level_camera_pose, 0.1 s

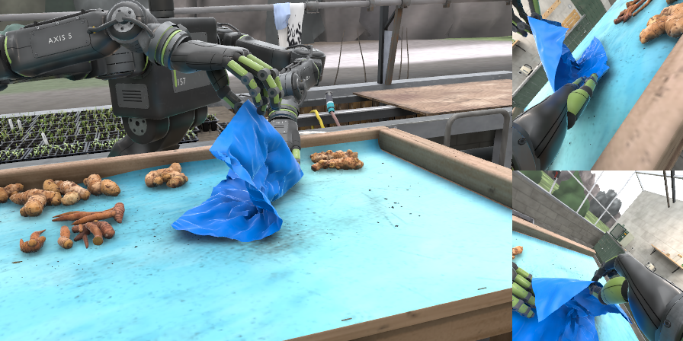R -13 125 673, 40 91 -13, 86 -43 -28, 15, tips 22 45 122, 22 60 123, 4 91 125, -12 96 121, -25 78 108. L 19 309 835, -2 99 -15, 17 15 97, 30, tips 55 -104 74, 26 -142 98, 4 -155 100, -18 -144 99, -39 -123 85. Camera 1181, -1 31 95, 100 5 0
R497531418540591487586457472015t500500500i500500500m500500500r500500500l500500500 L505577459498599485517515597030t500500500i500500500m500500500r500500500l500500500

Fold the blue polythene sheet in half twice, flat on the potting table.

R504530416535593489589464472000t501505498i499494498m500499500 L505578459498599486517514597029t500500501i500501501m500501502r500501501l499501501
